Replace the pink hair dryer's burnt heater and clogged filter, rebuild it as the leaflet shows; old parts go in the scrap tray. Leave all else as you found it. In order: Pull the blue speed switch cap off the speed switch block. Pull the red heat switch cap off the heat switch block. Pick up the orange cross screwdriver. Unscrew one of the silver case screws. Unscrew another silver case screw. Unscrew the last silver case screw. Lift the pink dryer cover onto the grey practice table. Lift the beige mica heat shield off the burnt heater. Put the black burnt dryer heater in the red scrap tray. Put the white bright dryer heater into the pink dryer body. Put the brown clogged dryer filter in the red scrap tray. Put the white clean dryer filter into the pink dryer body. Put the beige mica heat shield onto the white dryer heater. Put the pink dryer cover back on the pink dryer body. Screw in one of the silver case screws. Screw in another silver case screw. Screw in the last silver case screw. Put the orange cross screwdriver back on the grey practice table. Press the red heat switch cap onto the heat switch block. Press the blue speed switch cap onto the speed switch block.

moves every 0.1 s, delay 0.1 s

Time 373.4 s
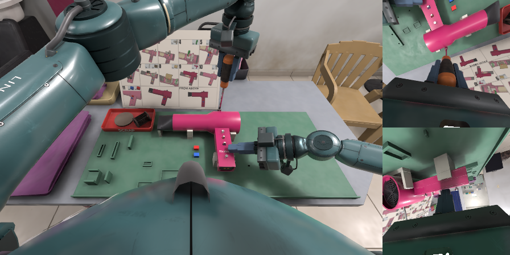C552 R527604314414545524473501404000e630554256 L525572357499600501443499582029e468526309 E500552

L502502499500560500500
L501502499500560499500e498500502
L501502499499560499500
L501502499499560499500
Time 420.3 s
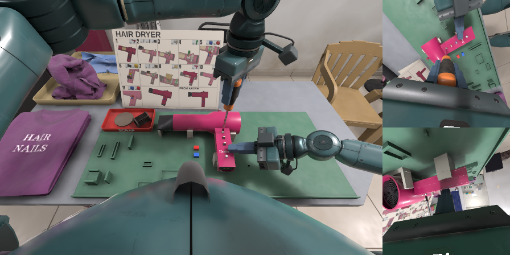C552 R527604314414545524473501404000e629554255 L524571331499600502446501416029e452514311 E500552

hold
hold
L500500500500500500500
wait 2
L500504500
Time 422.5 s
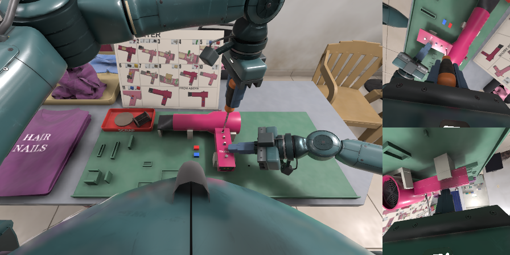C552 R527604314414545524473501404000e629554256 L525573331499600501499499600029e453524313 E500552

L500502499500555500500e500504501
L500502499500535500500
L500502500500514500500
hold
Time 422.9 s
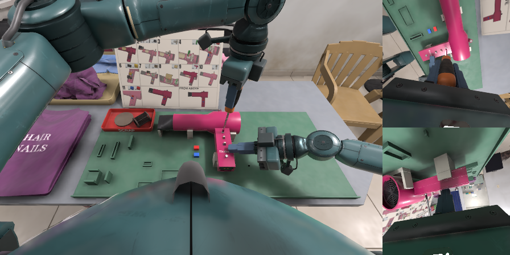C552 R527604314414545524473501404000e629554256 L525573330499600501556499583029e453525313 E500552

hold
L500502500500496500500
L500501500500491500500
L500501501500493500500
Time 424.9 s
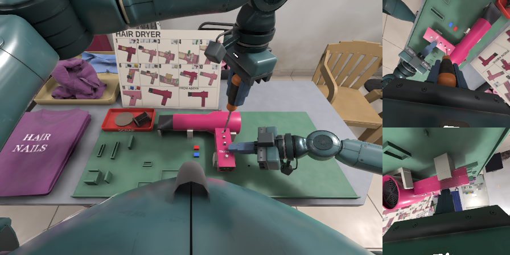C552 R527604314414545524473501404000e629554255 L525567324499600502437498577029e452518312 E500552

L499500485499447500500e496492498
L499500485500447499500e496491498
L499500485500446499500e496490498
L498499485499446500500e497489497
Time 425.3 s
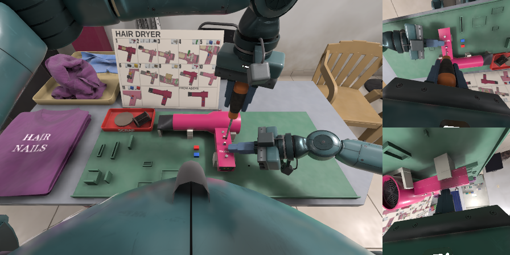C552 R527605314414545524473501404000e629554255 L524567318500600502400500509029e450514311 E500552

L498499484499446500500e497488496
L498500484500446500500e497488496
L498501484500448500500e498488496
L499502486499454499500e499488496
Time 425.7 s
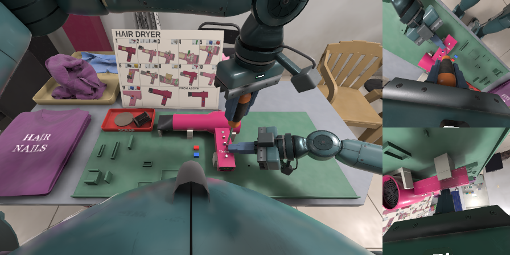C552 R527604314414545524473501404000e629554255 L524568311499600502423501436029e449509309 E500552

L499504489500463499500
L499504494500479500500
hold
hold
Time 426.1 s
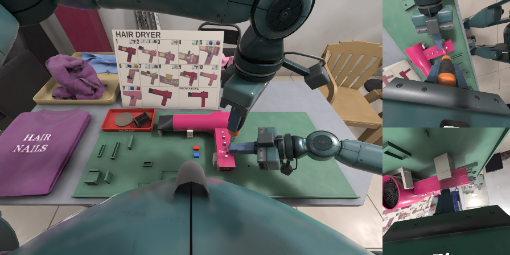C552 R527605314414545524473501404000e629555255 L523569308499600502442501418029e449506308 E500552

hold
L500500500500500500500
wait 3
L501506501
L502512501499504500500
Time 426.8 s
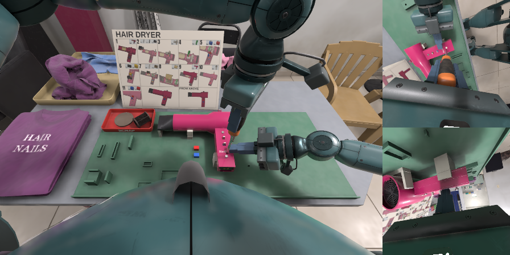C552 R527605314414545524473501404000e629555256 L523570309500600502442501418029e449507308 E500552

L502510501499524500500
L502503501500546500500
L502501501500557500500e501512504
L502501501500560500500
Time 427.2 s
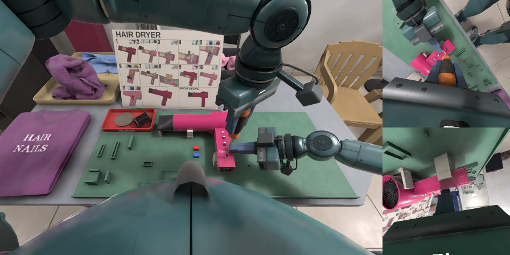C552 R527605314414545524473501404000e629555256 L524572309499600501407499462029e450512310 E500552

L502501500500560500500
L502501500500559500500e501511503
L502501500499559500500
L502501500499559500500
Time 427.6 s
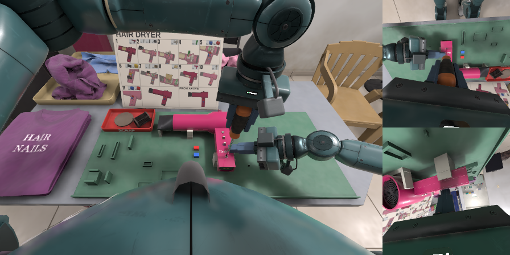C552 R527604314414545524473501404000e629554256 L525572309499600501412498548029e451517312 E500552

L502501499500559499500e501509502
L501501498500560499500
L501501498500560500500
L501501498500559500500e500508502
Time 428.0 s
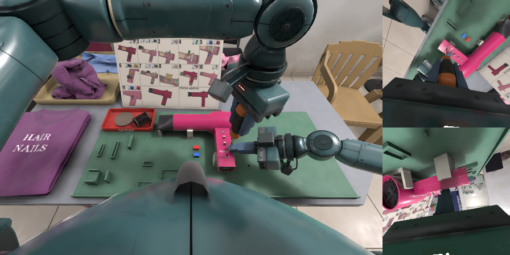C552 R527604314414545524473501404000e629554255 L525572308499600502493498600029e451521313 E500552

L500501498499559500500
L500501498499559500500
L500501498499560500500e499506501
L499501498499560500500
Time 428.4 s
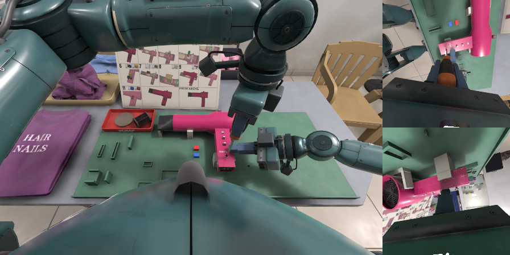C552 R527605314414545524473501404000e629555255 L525572307499600501573500569029e452524313 E500552

L498501499499559499500
L498501499499559499500
L499501500499559500500e497506501
L499501500500560500500
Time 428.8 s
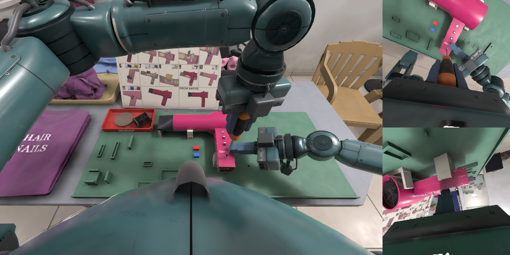C552 R527604314414545524473501404000e629554255 L524572307499600501599501487029e451527314 E500552

L499501500499560500500
L498501501499555500500e497505501
L499498500499534500500
L500494500499509500500
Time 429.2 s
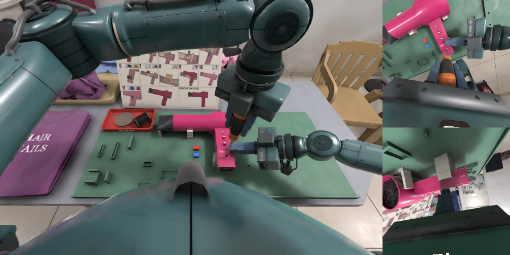C552 R527605314414545524473501404000e629555255 L524572307499600501572502431029e451528314 E500552

L501494499499478500500
L501498500500453500500
L502500500500443500500e499493499
L502500500500441500500
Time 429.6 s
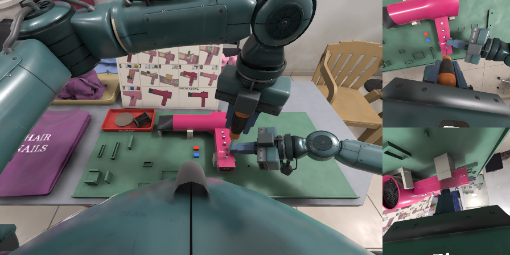C552 R527605314414545524473501404000e629555255 L524571307499600501598501480029e451526313 E500552

L502499501500441500500
L502499501500441500500e500493499
L502500501500441501500
L502500502500440501500e501491498
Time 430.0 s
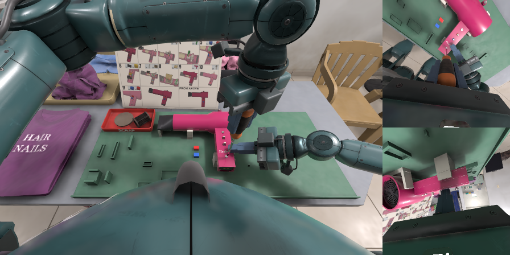C552 R527605314414545524473501404000e629554255 L525571307499600501570500571029e451523313 E500552

L501500502500441500500
L500500502500441500500
L500500502500441500500e500490498
L501500502500440500500
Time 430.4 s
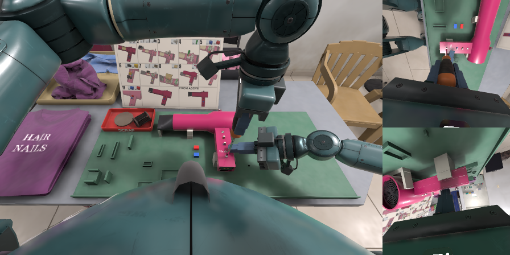C552 R527604314414545524473501404000e629554255 L525570308499600501489499599029e451520312 E500552

L500500502500440500500
L499500502500441500500
L498499503500441500500e498488497
L499500502500441500500
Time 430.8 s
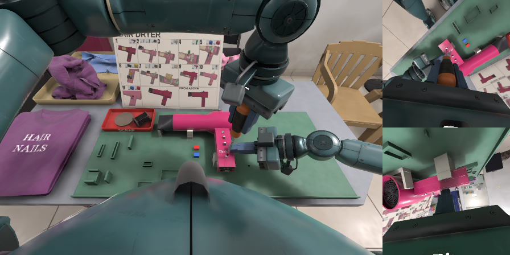C552 R527604314414545524473501404000e629554255 L525570309499600501423499563029e451516311 E500552

L499500501500441500500
L498500500500441500500e498487496
L498500501500440500500
L498500500500440499500
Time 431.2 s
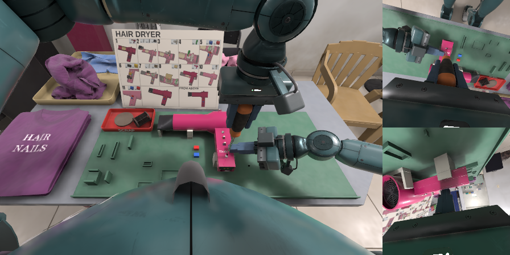C552 R527604314414545524473501404000e629554255 L524570309499600501405499469029e450511310 E500552

L498500500500441499500
L498500499500445500500e500485494
L500499499500465500500
hold
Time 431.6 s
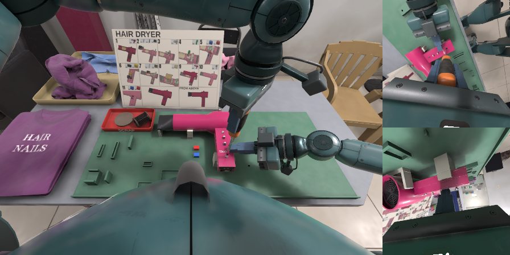C552 R527604314414545524473501404000e629554256 L524570308500600501441501419029e450505308 E500552

hold
L499500501500500500500
hold
L500501500
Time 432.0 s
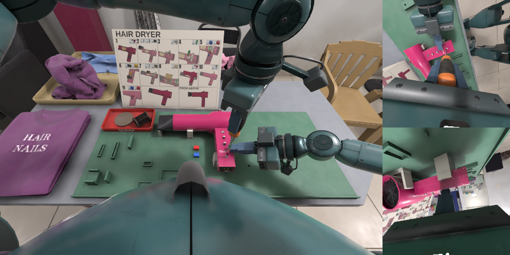C552 R527604314414545524473501404000e629554255 L524570308500600501442501418029e450505308 E500552

L500504500
L499507500500504500500
L500505501500524500500
L501502502500546500500
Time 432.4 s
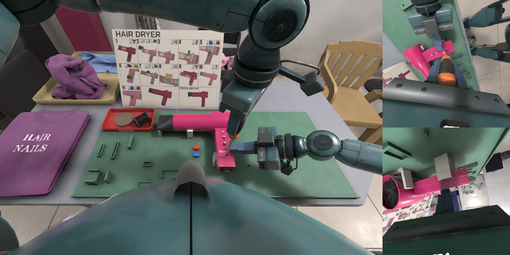C552 R527604314414545524473501404000e629554256 L523572308500600501431501428029e450507309 E500552

L501501502500557501500
L502501502500560501500e502512504
L502501501500560500500
L502501501500559500500
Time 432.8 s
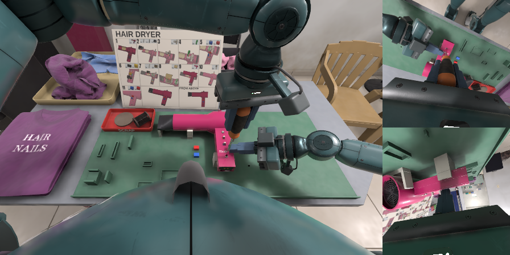C552 R527604314414545524473501404000e629554256 L524572309500600501401499517029e450513311 E500552

L502501501500559500500e503510503
L503501500500559500500
L503501499501559500500
L502501499500560500500e501510502
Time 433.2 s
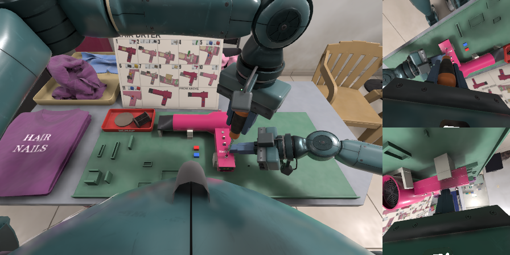C552 R527605314414545524473501404000e629554256 L525572309499600501451499587029e451518312 E500552

L502501499500560500500
L502501498500559499500e502506501
L501501498500559499500
L501501498500560499500
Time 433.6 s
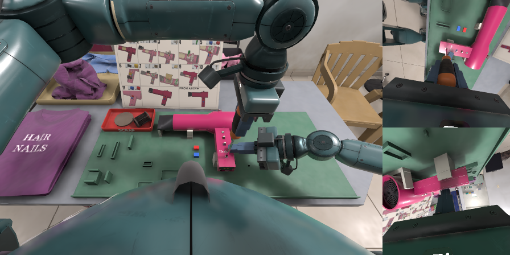C552 R527604314414545524473501404000e629554256 L525572308499600501536500593029e452521313 E500552

L500501498500560499500
L500501498500559499500e499505501
L499501498499559499500
L499501498499559499500
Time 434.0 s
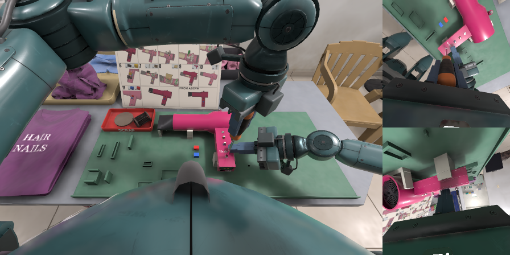C552 R527604314414545524473501404000e630554255 L525572307498600501591501541029e452524313 E500552

L499501499499559499500
L499501499499560499500e499505501
L498501499499560499500
L498500499499555499500
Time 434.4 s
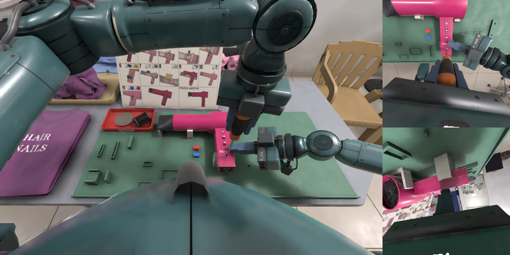C552 R527604314414545524473501404000e629554255 L524572307499600502584502447029e451527314 E500552

L499497500499535500500
L500494500498509500500
L501495499499477500500
L502498500500453500500e501493499
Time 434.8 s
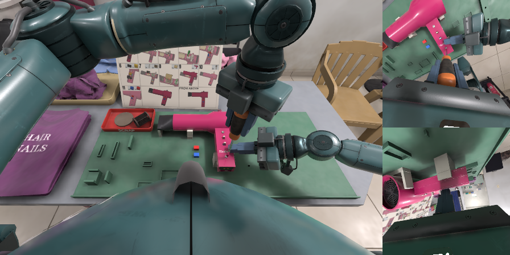C552 R527604314414545524473501404000e629554255 L524571307499600501581501442029e451527314 E500552

L503500500500443500500
L503500501500441500500
L502500501500441500500e500493499
L502500502500441500500
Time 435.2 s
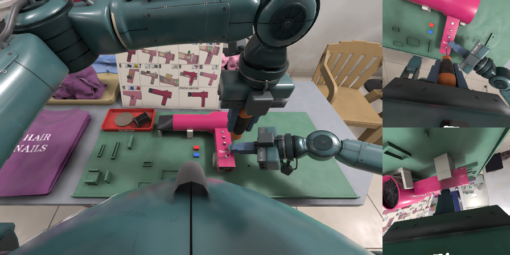C552 R527605314414545524473501404000e629554255 L525571307499600501597500524029e451524313 E500552

L502500502500441500500e501490498
L502500502500441500500
L501499503500441500500
L500499503499441500500
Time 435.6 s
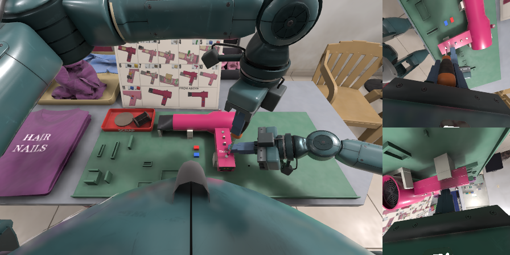C552 R527604314414545524473501404000e629554255 L526570308500600501543499590029e452521313 E500552

L499500503499440500500e499490498
L499500503500440500500
L499500502500441500500
L499500502500441500500e499489497
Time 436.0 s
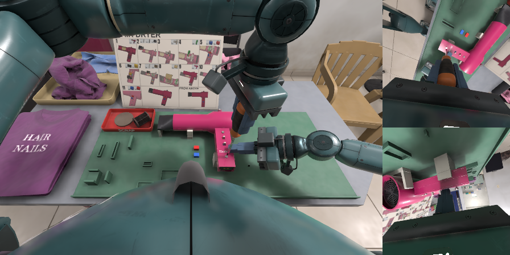C552 R527604314414545524473501404000e629554255 L525571309500600501448499585029e451517312 E500552

L498500502500441500500
L498500502500441500500
L497500500499441500500
L497499500499440500500e498487496
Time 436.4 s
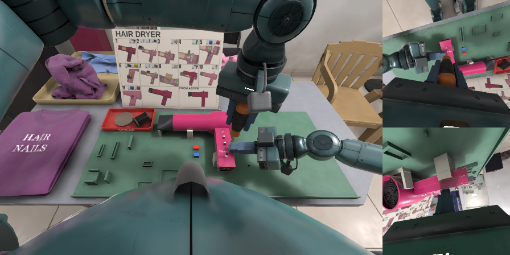C552 R527604314414545524473501404000e629554255 L524570309499600501403499524029e450513311 E500552

L498500500500440500500
L498500499500441500500
L498500498500441500500e500485494
L499499499500445500500
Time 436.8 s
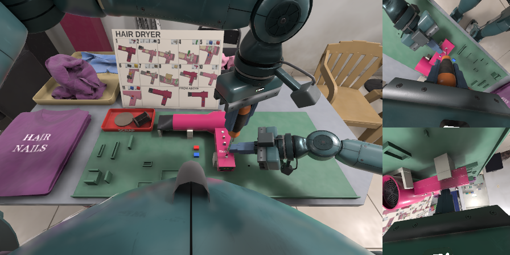C552 R527604314414545524473501404000e630554255 L523570308499600501427500432029e450507308 E500552

L500500499500465500500
hold
L500500501500498500500
hold
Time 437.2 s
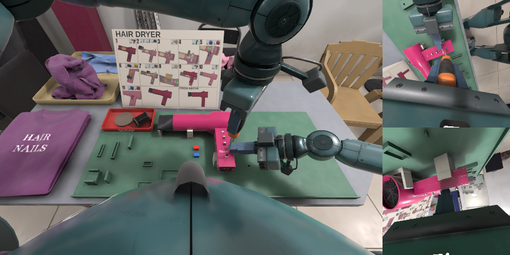C552 R527604314414545524473501404000e629554255 L523571308499600501442500418029e450505307 E500552

hold
L500503501
L501507501500504500500
L501506501500525500500
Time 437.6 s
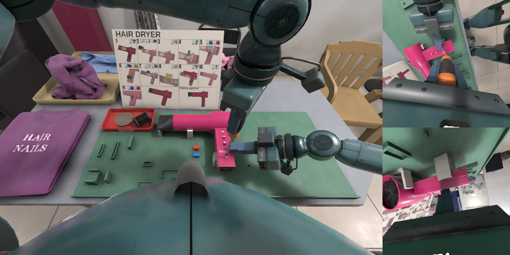C552 R527604314414545524473501404000e629554255 L523572309499600501441500420029e450505308 E500552

L502502502500547500500e500511505
L502501502500557500500
L502501501500559500500
L502501501500559500500e501512504
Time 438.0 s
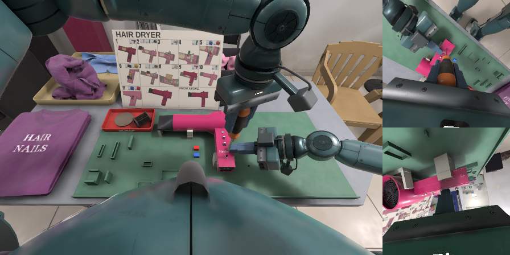C552 R527605314414545524473501404000e629555256 L524572309499600501401499484029e450511310 E500552

L503501501500559500500
L503501500500560500500
L502501499500560499500e501511503
L502501499500559499500
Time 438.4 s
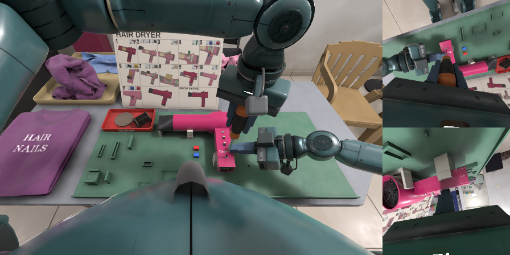C552 R527605314414545524473501404000e629554256 L525572309499600501433499574029e451516311 E500552

L502501498500559499500
L502501498500559500500e500509502
L501501498500560499500
L500501498500560499500e498508502
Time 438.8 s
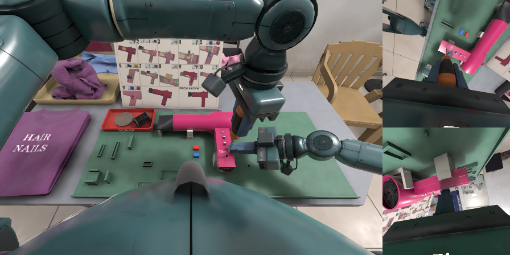C552 R527604314414545524473501404000e629554256 L525572308499600501515499599029e452520312 E500552

L500501498500559499500
L500501498499559500500
L499501498500559500500e499506501
L499501498500560499500
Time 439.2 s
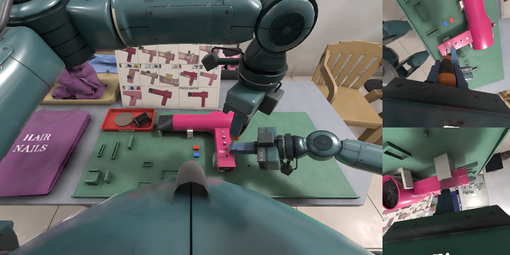C552 R527604314414545524473501404000e629554255 L525572307499600502586500551029e451523313 E500552

L498501499499560500500
L498501499499559500500e498506501
L498501500499559500500
L498501500499559500500
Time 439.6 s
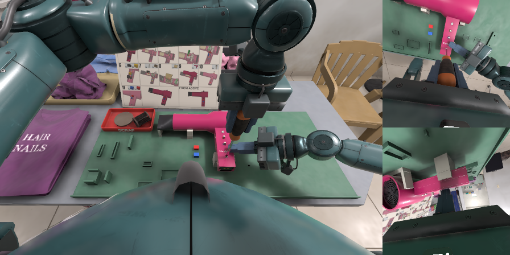C552 R527604314414545524473501404000e630554255 L524572307499600502597501476029e451525313 E500552

L498501501499555500500
L498497500499535500500
L499494500499509500500e499496500
L501495499499478500500e500491499
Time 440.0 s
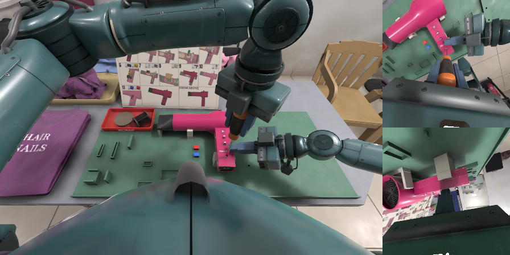C552 R527604314414545524473501404000e629554255 L524571307499600501573501432029e450527314 E500552

L502498500500453500500
L502500500500443500500
L502500500500441500500
L503500500500441500500e503490498
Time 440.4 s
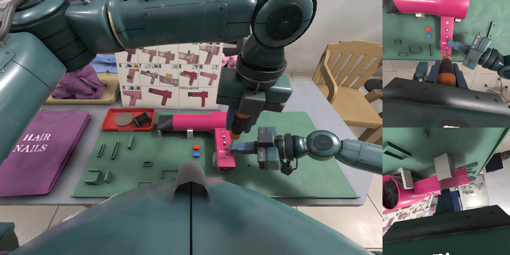C552 R527604314414545524473501404000e629554255 L524571307500600501600500502029e451525313 E500552

L503500501500441500500
L502499502500441500500
L502500502499440500500
L502500502499440500500e501491498
